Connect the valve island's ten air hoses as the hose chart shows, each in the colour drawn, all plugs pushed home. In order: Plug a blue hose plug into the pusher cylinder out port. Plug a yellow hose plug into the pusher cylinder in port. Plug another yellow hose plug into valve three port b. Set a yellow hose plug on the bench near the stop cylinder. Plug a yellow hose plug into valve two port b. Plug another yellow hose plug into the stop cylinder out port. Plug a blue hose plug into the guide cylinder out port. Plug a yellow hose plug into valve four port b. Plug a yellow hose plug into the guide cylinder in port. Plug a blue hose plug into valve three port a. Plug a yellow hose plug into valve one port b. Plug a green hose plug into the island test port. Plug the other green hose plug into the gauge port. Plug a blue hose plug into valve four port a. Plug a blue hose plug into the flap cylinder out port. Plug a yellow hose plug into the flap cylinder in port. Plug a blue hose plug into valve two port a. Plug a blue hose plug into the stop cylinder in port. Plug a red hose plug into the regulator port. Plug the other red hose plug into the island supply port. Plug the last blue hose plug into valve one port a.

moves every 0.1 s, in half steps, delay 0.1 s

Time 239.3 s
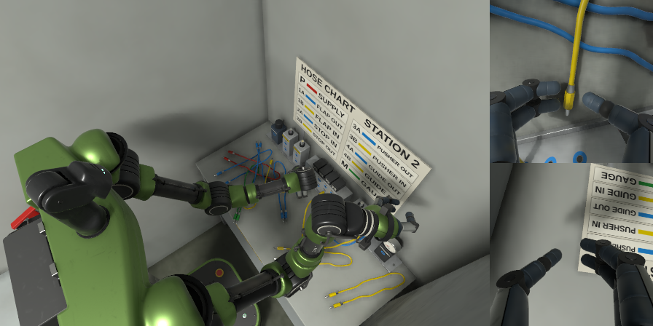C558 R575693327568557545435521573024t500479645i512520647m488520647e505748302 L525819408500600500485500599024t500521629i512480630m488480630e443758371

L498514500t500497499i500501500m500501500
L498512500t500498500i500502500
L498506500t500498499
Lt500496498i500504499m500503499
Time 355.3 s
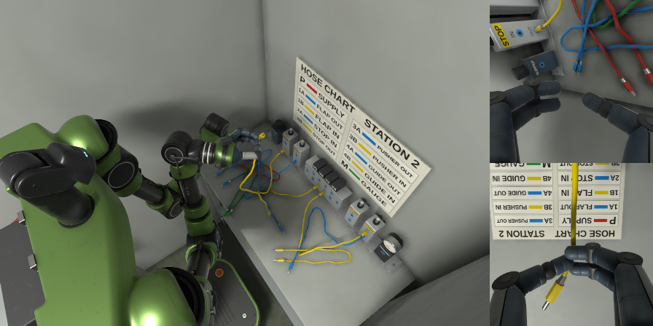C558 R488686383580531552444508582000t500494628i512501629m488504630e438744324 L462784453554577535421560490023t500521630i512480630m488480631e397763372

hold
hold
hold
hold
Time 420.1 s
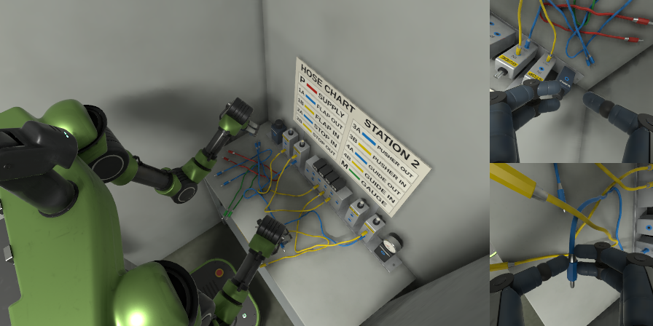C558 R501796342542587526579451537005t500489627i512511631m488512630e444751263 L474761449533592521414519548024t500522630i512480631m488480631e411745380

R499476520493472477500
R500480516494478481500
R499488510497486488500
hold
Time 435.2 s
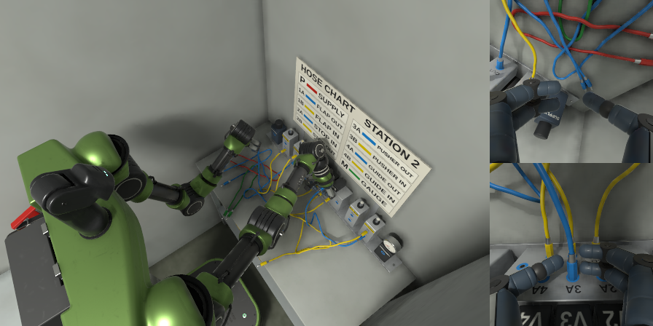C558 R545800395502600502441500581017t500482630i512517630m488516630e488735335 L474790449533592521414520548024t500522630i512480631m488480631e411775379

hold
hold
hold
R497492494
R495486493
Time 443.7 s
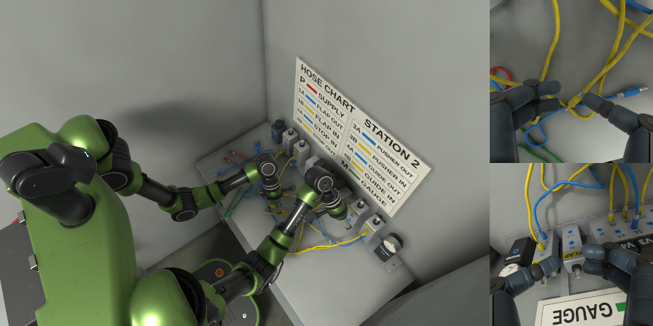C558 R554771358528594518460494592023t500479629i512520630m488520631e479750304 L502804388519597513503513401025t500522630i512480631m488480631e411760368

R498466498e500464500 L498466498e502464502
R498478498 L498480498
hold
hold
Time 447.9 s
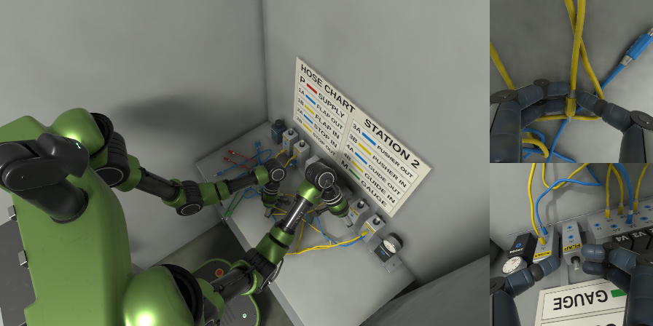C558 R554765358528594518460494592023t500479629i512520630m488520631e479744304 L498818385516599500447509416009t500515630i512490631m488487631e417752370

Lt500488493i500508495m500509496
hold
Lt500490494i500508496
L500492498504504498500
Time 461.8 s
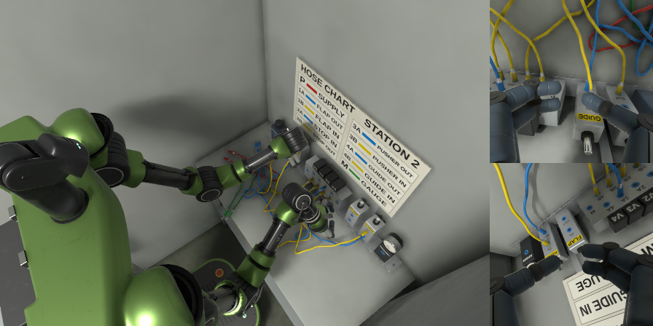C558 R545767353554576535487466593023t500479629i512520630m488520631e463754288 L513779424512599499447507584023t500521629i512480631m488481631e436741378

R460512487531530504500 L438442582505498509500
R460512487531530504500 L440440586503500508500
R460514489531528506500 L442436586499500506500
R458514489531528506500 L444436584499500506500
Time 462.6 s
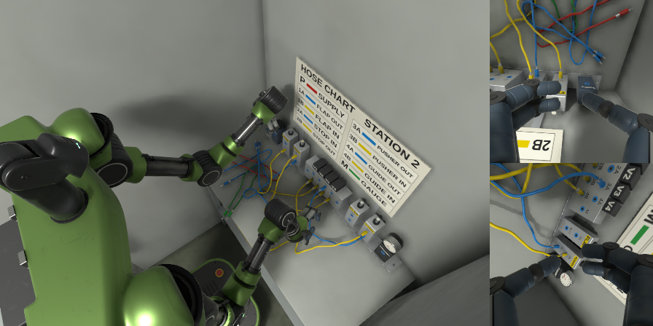C558 R531772350564565541523434571023t500479629i512520630m488520631e453758275 L492758455503600501446500584024t500521629i512480631m488480631e435737393

R455512496527528519500 L469466544499500504500
R451514498527528521500 L476474531
R448514502525526523500 L486486516
R446514505523526523500 L493492505
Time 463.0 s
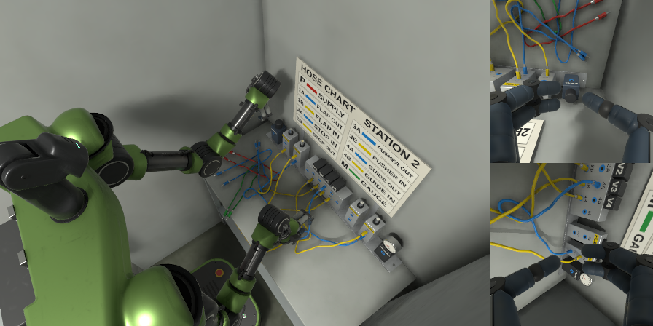C558 R523775349564565540542426553023t500479629i512520630m488520631e449758270 L486752464500600500446500584024t500521630i512480631m488480631e435734399

R443512511521528526500
R439512516519528526500
R440512520516528528500
R438514522514528531500
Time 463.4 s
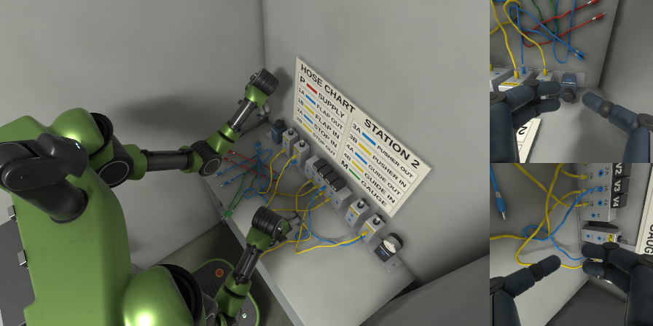C558 R511778352560570538563429531023t500479629i512520630m488520631e447759268 L485751465500600500446500584024t500521630i512480631m488480631e435733400

R438514524510528531500
R439512526508528533500
R441512530506528533500
R441516532506528533500
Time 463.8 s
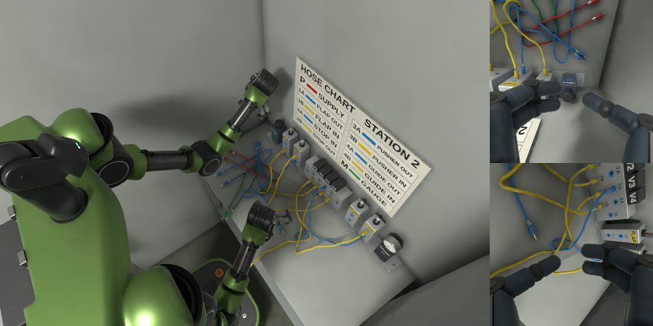C558 R501780356554578533578439516023t500479629i512520630m488520631e448758269 L485751465500600500446500584024t500521630i512480631m488480631e435733400

R442518535504528532500
R442518535502528532500
R442518535500530530500
R442518533500530530500
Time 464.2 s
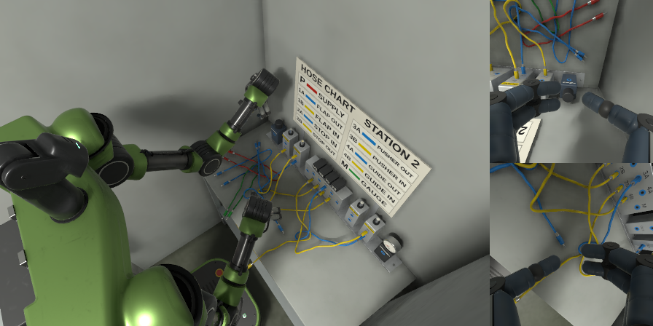C558 R491784362543587526590456499023t500479629i512520630m488520631e449758274 L485751465500600500446500584024t500521629i512480631m488480631e435733400

R442520533498530531500
R442524535498530531500
R440528540496532531500
R439532546494532529500
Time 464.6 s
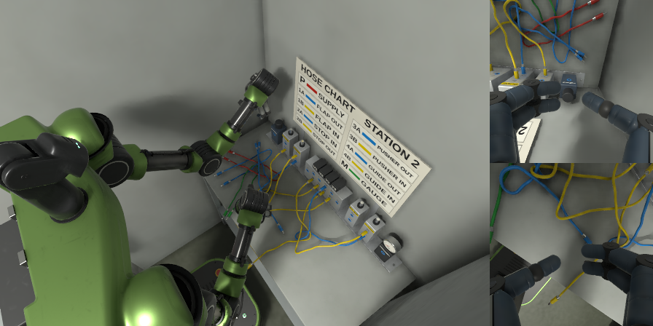C558 R480788369530594518595473482023t500479629i512520630m488520631e451758279 L485751465500600500446500584024t500521629i512480631m488480631e435733400

R436538550492532529500
R434546553491530527500
R434554555491530527500
R437558556491530525500
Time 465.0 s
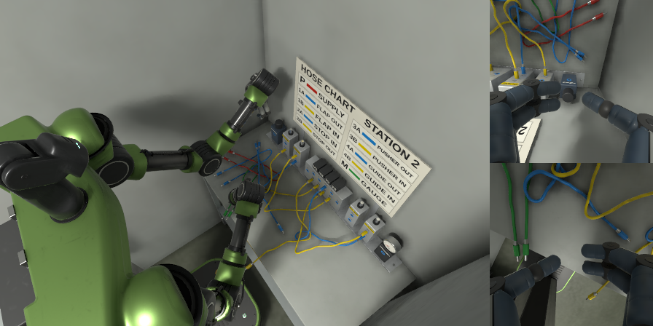C558 R468795378515599508592489464023t500479629i512520630m488520631e452756286 L485751465500600500446500584024t500521630i512480631m488480631e435733400

R442556554491528521500
R449550547494524515500
R460538535497516508500
R473528524500512504500
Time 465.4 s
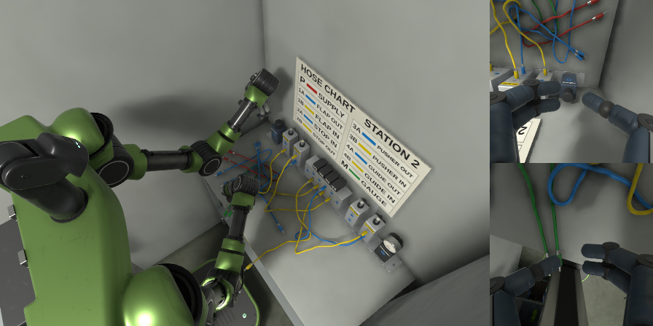C558 R457805388502600500585498448023t500479629i512520630m488520631e452754294 L485751465500600500446500584024t500521629i512480631m488480631e435733400

R485516510
R494506503
hold
hold
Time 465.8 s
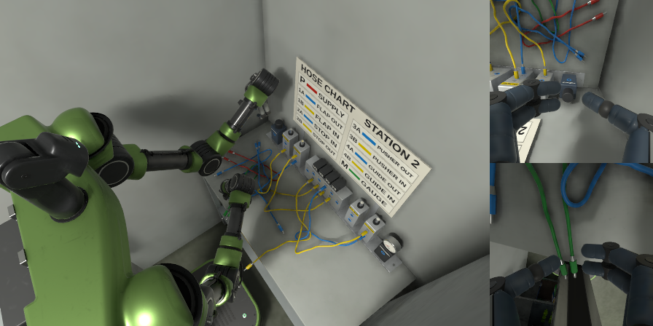C558 R454809391501600499582499443023t500479629i512520630m488520631e452753296 L485751465500600500446500584024t500521629i512480631m488480631e435733400

hold
hold
hold
L501498496
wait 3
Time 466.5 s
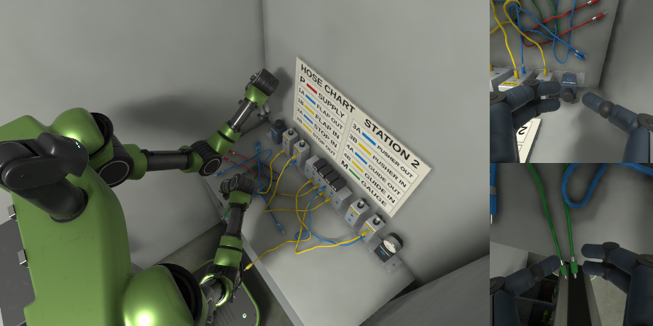C558 R454809391501600500583499444023t500479629i512520630m488520631e452753296 L485751465500600500446500584024t500521630i512480631m488480631e435733400

R500504498t500504500i500496500m500496500
R500514498500498500500t500505500i500495500m500495500
R500524498t500502500i500498500m500498500
R502534498500496500500t500502499i500499499m500498499
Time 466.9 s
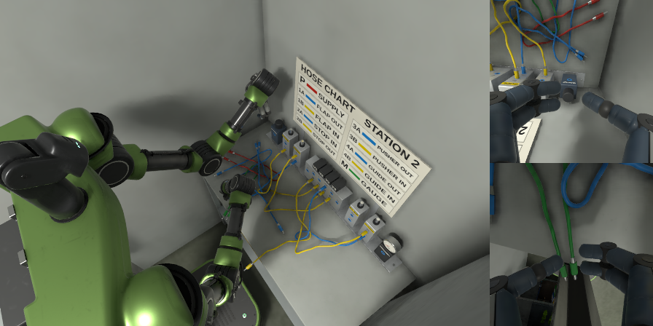C558 R454811391501600500583499444017t500483629i512516630m488516631e452753296 L485751465500600500446500584024t500521629i512480631m488480631e435733400

R502538498t500500501i500500501m500499500
R502538498t500503499i500498499m500498499
R502536498t500505498i500496499m500496499
R502530498t500507496i500495498m500495498
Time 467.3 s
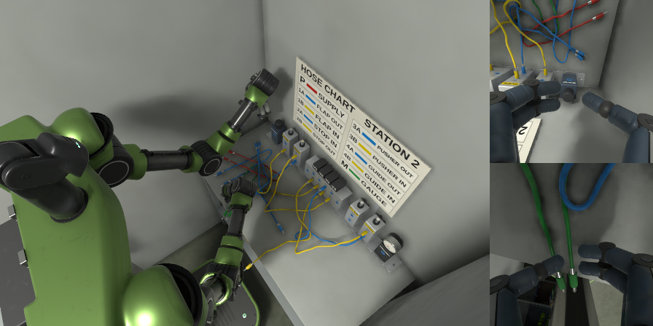C558 R454818391501600499584499445012t500485628i512515630m488514630e452753297 L485751465500600500446500584024t500521630i512480631m488480631e435733400

R501522496t500499501i500500501m500500501
R500514496
R500508496
hold
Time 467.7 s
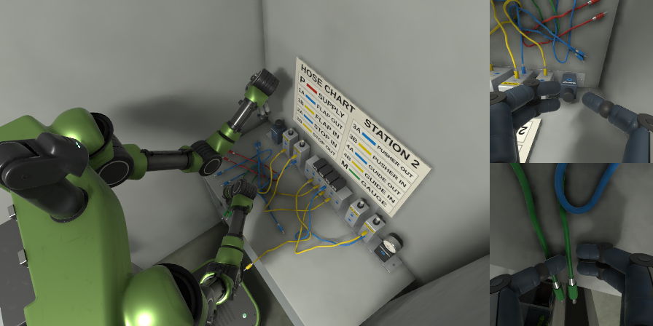C558 R454822391501600499584499445011t500485629i512514630m488514630e452753298 L485751465500600500446500584024t500521630i512480631m488480631e435733400

Rm500501500
Rt500503501i500496500m500496500
Rt500504501i500495500m500495500
Ri500495500
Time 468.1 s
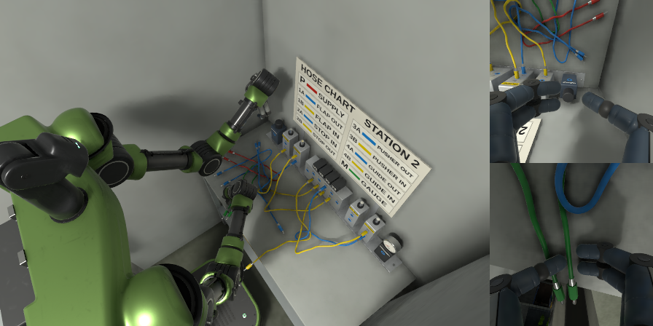C558 R454822391500600500584499445009t500486629i512513631m488513631e452753298 L485751465500600500446500584024t500521629i512480631m488480631e435733400

Rt500504501i500495500m500495500
Rt500504501i500495500m500495500
Rt500504501i500495500m500495500
Rt500505500i500494500m500494500
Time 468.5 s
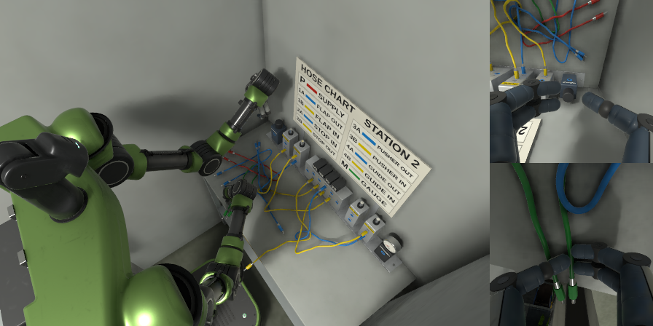C558 R454821391500600500584500445001t500490630i512508631m488508631e452753298 L485751465500600500446500584024t500521629i512480631m488480631e435733400

Rt500500499i500494499m500494499
Ri500496499m500496499
Rt500505497i500496497m500497497
Rt500508496i500495496m500495496
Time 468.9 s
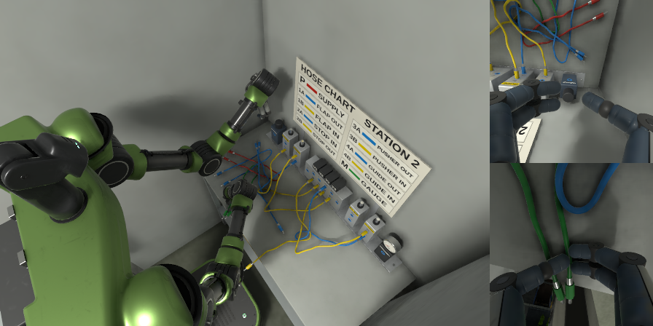C558 R454821391500600500584500445000t500489630i512505632m488506632e452753298 L485751465500600500446500584024t500521630i512480631m488480631e435733400

Rt500510495i500494496m500494496
hold
hold
R497494492
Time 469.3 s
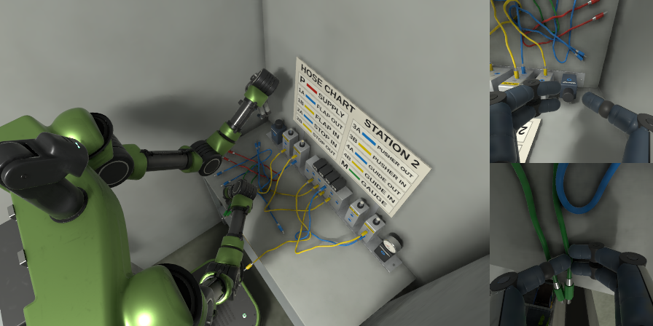C558 R454822391501600500584499445000t500491629i512506631m488506631e452753298 L485751465500600500446500584024t500521630i512480631m488480631e435733400

R494486487
R490480485
R490478485
R493484489
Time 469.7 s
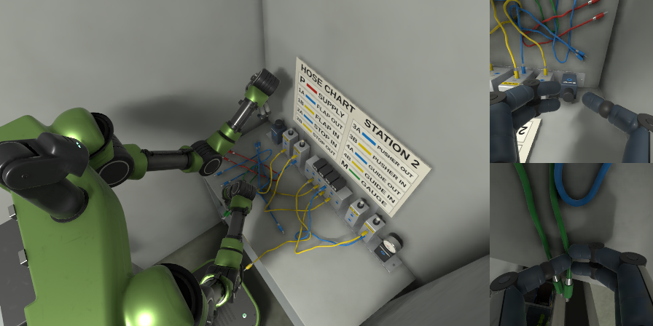C558 R453819390501600500584499445000t500491630i512506631m488506631e452753296 L485751465500600500446500584024t500521630i512480631m488480631e435733400

hold
R498496496
hold
R500498498
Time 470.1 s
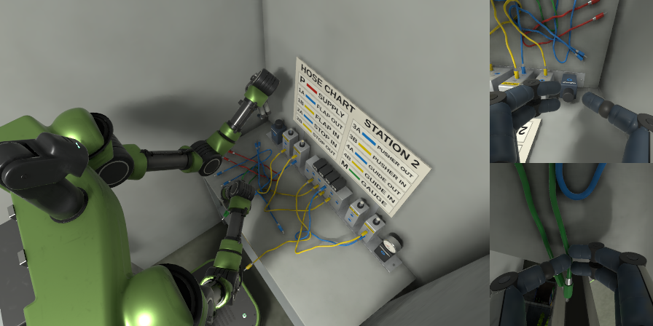C558 R453818389501600500584499445000t500491630i512506631m488506631e451754295 L485751465500600500446500584024t500521629i512480631m488480631e435733400

hold
hold
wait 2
R504500498500498500500
R510500497500494500500
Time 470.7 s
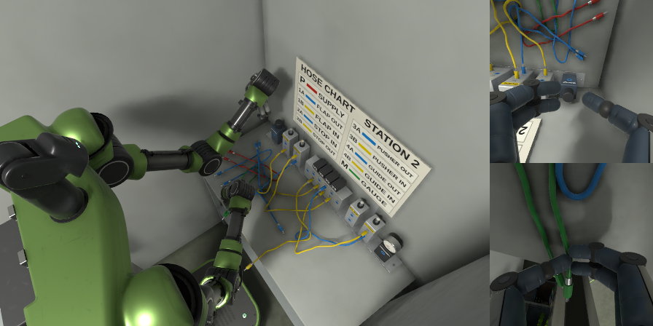C558 R453818389501600500584499445000t500491630i512506631m488506631e451754295 L485751465500600500446500584024t500521630i512480631m488480631e435733400

R518502496500490502500
R521504493500488502500
R523506493500486500500
R522510495500486500500
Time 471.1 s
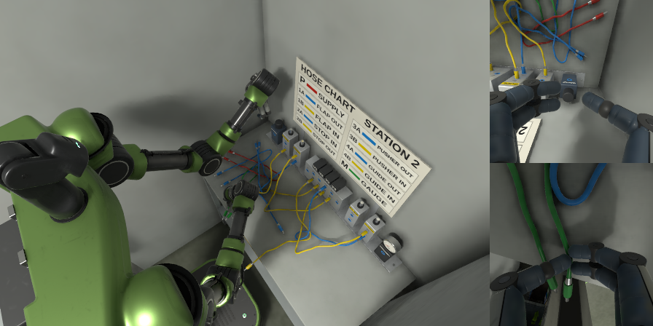C558 R456819388500600499587500451000t500491629i512505631m488506631e452754296 L485751465500600500446500584024t500521630i512480631m488480631e435733400

R518512496500490500500
R516510496500492500500
R512508497
R508506497500496500500
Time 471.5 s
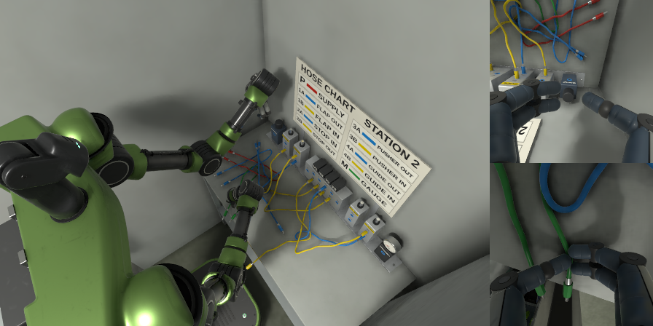C558 R459821388500600499590500456000t500491629i512505631m488506631e454753297 L485751465500600500446500584024t500521630i512480631m488480631e435733400

Rt500504497i500498498m500498498
Rt500496499i500506499m500506499
Rt500491500i500511499m500511499
Rt500490501i500512500m500511500
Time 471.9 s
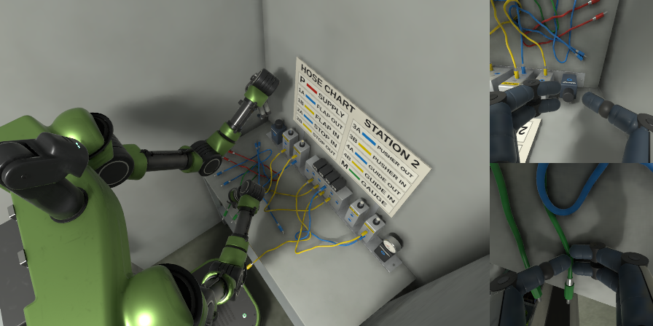C558 R460822388500600499591500458001t500490629i512508630m488509631e454753298 L485751465500600500446500584024t500521630i512480631m488480631e435733400

Rt500491501i500508500
Rt500493500
Rt500495501i500501500m500501500
hold
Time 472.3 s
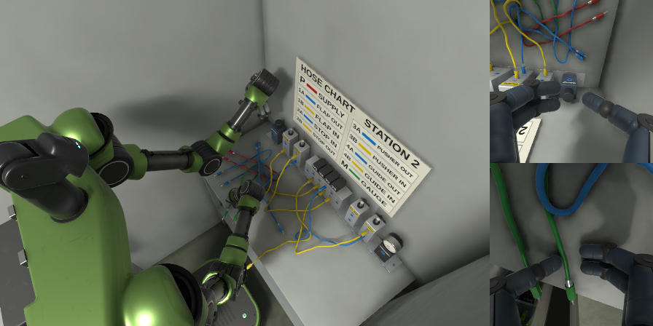C558 R460822388500600499591500458020t500480629i512517630m488518631e454753298 L485751465500600500446500584024t500521629i512480631m488480631e435733400

hold
hold
R495500493t500499501
R491500489500498498500
R486500482500496498500t500500501
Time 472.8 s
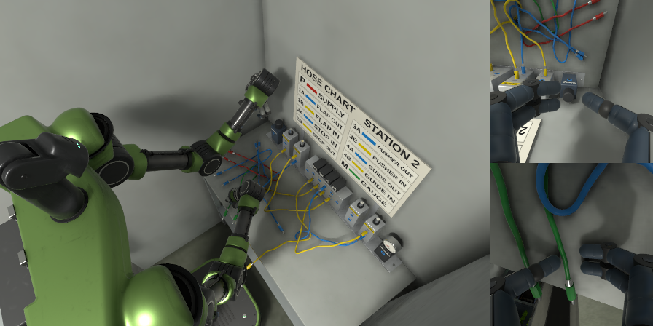C558 R460822388500600499591500458021t500479629i512518630m488518631e454753298 L485751465500600500446500584024t500521629i512480631m488480631e435733400

R483500474500494500500
R480500468500494500500t500500501
R482500468500494500500t500500501
R484502472500494500500
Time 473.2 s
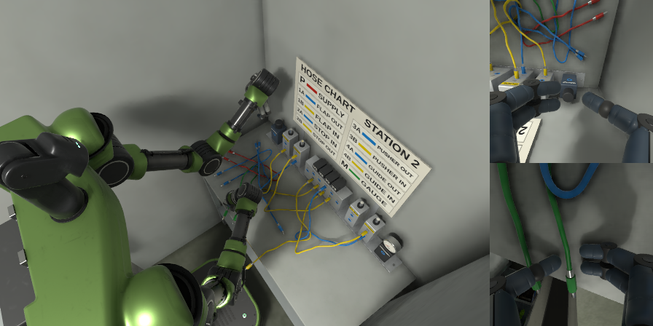C558 R457821384500600499592500460021t500480630i512518630m488518631e453754294 L485751465500600500446500584024t500521629i512480631m488480631e435733400

R489502475
R492502481500496500500t500500501
R494502485t500500501
hold
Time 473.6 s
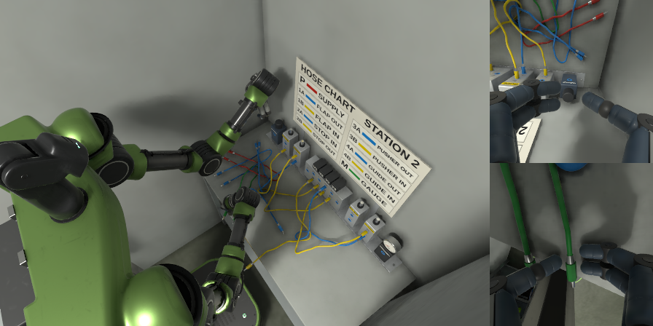C558 R455821380500600500593500463020t500481630i512518630m488518631e451755290 L485751465500600500446500584024t500521629i512480631m488480631e435733400

Rt500499500
Rt500499500
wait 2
R499502494
R499504494t500503501i500496500m500496500
R499504494t500504500i500495500m500495500
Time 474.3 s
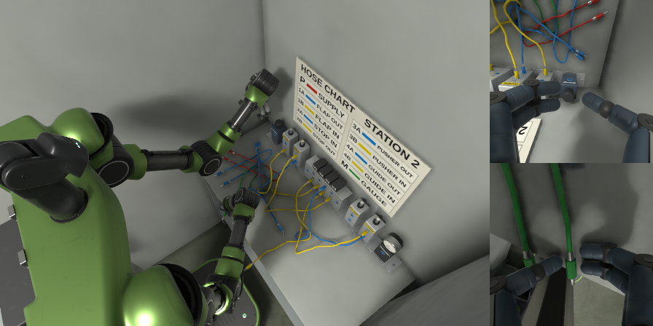C558 R454822379500600500593500463019t500481629i512518630m488518631e451755289 L485751465500600500446500584024t500521630i512480631m488480631e435733400

Rt500504500i500495500m500495500
Rt500504501i500495500m500495500
R501504496t500504501i500495500m500495500
Rt500499501i500495500m500499500
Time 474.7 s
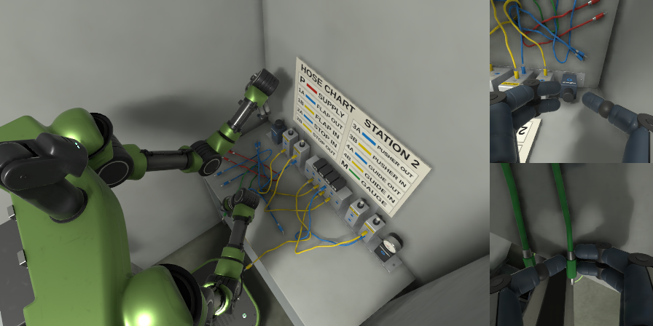C558 R454822379500600500593500463009t500486629i512512631m488512631e451755289 L485751465500600500446500584024t500521630i512480631m488480631e435733400

Rt500499500i500499500m500499499
Rt500503499i500498499m500496498
Rt500506497i500496497m500494497
Rt500508497i500495497m500493497
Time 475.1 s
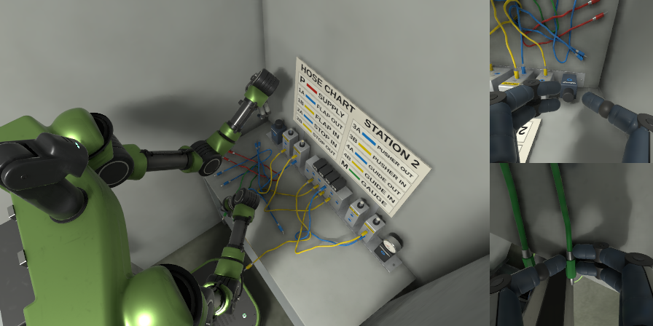C558 R454822379500600500593500463008t500486629i512510631m488511631e451756289 L485751465500600500446500584024t500521630i512480631m488480631e435733400

Rm500494497
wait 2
R500502496
R500498496
R499494494
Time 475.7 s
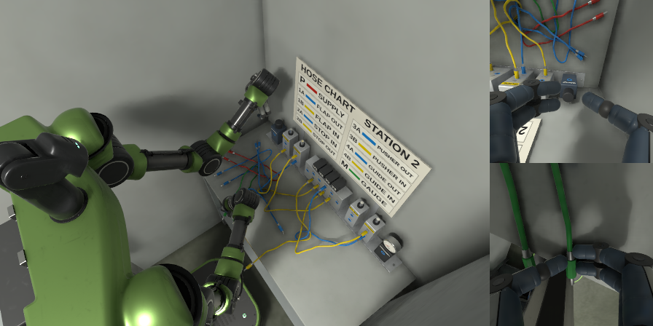C558 R454822379500600499593500463006t500487628i512510630m488511631e451756289 L485751465500600500446500584024t500521629i512480631m488480631e435733400

R497490490
R496484486
R494482485
R497486488
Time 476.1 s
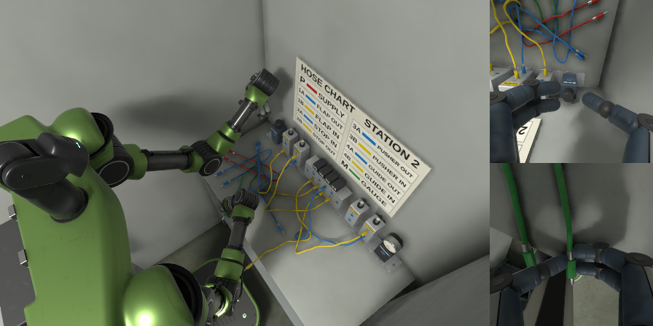C558 R454820377500600499593500463006t500487629i512510631m488511631e451756287 L485751465500600500446500584024t500521630i512480631m488480631e435733400

hold
hold
hold
R495494491t500508496i500494497m500493497
R490490481t500508495m500493496
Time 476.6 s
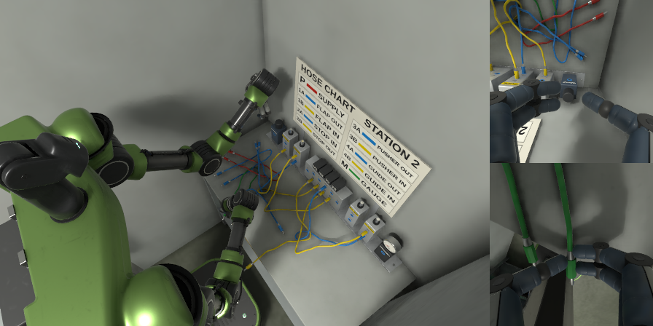C558 R454819376500600499593500463006t500487629i512510631m488511631e450756286 L485751465500600500446500584024t500521629i512480631m488480631e435733400

R484484468500502500500
R481480458i500493496m500492496
R482478450500502500500
R483478448
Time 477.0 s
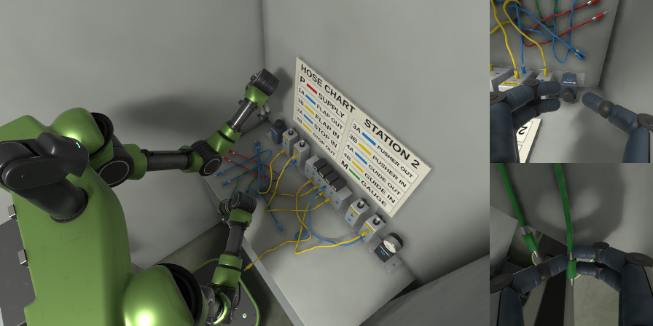C558 R451817372500600499593500463006t500488628i512510631m488511631e449757281 L485751465500600500446500584024t500521630i512480631m488480631e435733400

R485476447
R486474449
R490472449
R492470451500496500500
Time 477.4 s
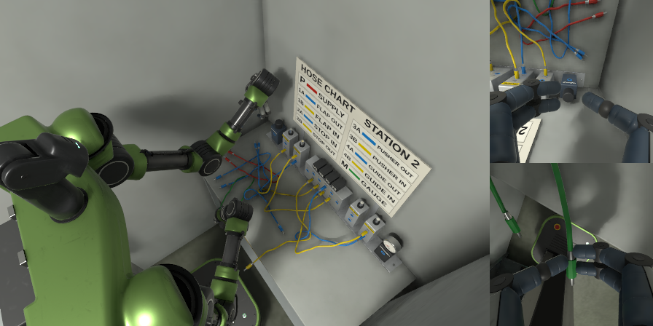C558 R448812362500600500593500462006t500488628i512510631m488511631e447758270 L485751465500600500446500584024t500521630i512480631m488480631e435733400

R494470450500492500500
R494468450500488500500
R498468448500484500500
R500464450500480500500
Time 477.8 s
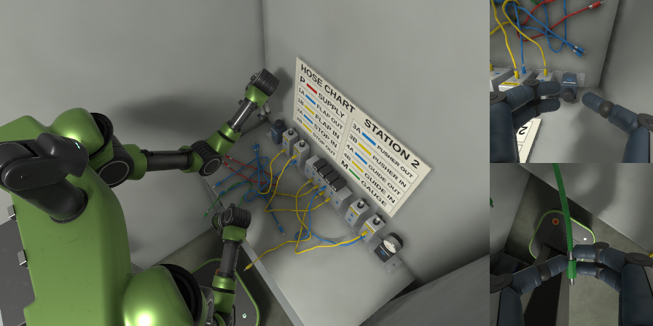C558 R447807354500600500594500466005t500488628i512510631m488511631e445759264 L485751465500600500446500584024t500521630i512480631m488480631e435733400

R502464449498478500500
R502464451498476500500
R503468457498478500500
R504472465500480500500
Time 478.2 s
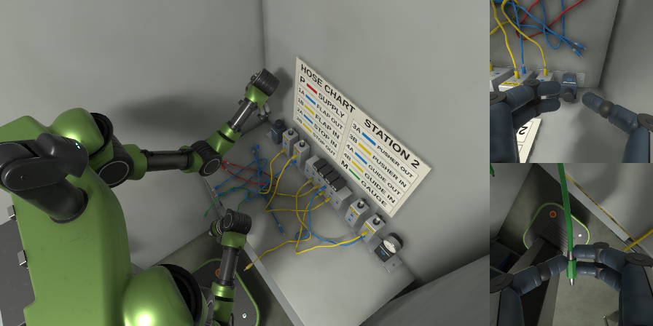C558 R448800344500600500598500481005t500488628i512510631m488511631e444758258 L485751465500600500446500584024t500521630i512480631m488480631e435733400

R503478475500484500500
R502486482500488500500
R500492488
hold
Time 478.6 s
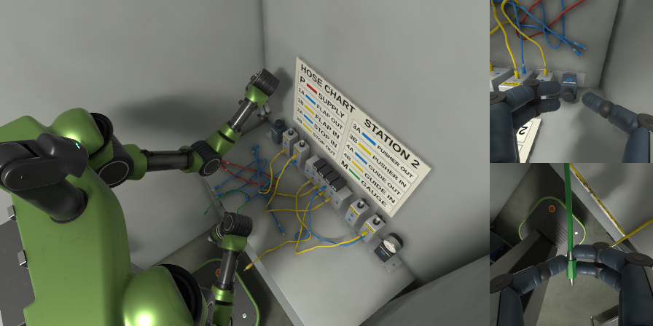C558 R448796341500600500599500490005t500488628i512510631m488511631e443758257 L485751465500600500446500584024t500521630i512480631m488480631e435733400

hold
hold
hold
hold
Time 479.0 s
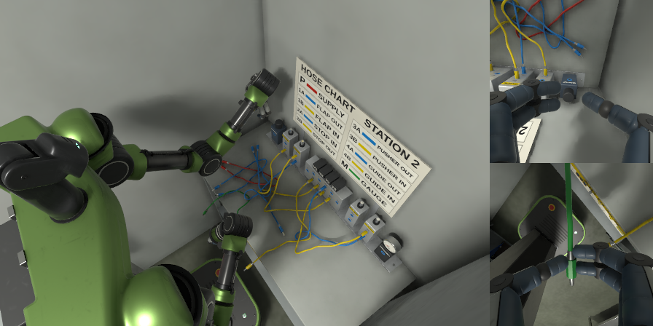C558 R448796340500600500600500491005t500488628i512510631m488511631e443758257 L485751465500600500446500584024t500521630i512480631m488480631e435733400

hold
hold
hold
R500494498503498496500
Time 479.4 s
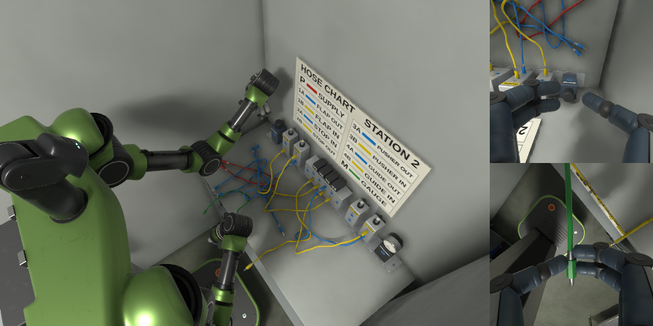C558 R448796340500600500600500491005t500488628i512510631m488511631e443758257 L485751465500600500446500584024t500521629i512480631m488480631e435733400

R502490498507494489500
R501486496512490480500
R503482496515488474500
R503480494516486470500
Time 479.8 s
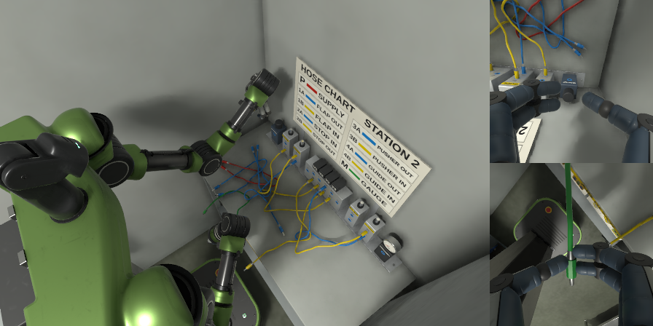C558 R449795340506600503600494493005t500488628i512510631m488511631e443758255 L485751465500600500446500584024t500521630i512480631m488480631e435733400

R505478491518486469500
R505478493518486468500
R507480493518486468500
R505480495516486468500
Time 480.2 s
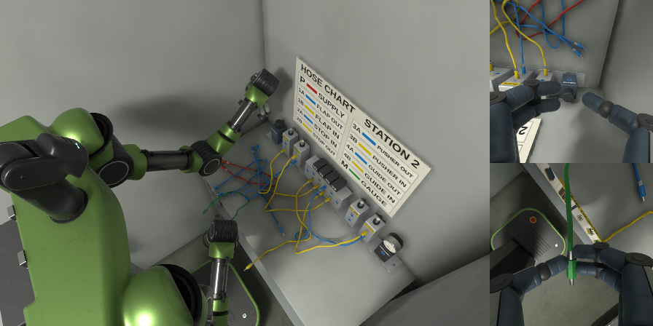C558 R450791339524596515597476500005t500488628i512510631m488511631e444757249 L485751465500600500446500584024t500521630i512480631m488480631e435733400

R505480495514488468500
R507480495514488466500
R507482495514488466500t500503500i500497500m500497499
R507482495514488466500t500497505i500500503m500500503
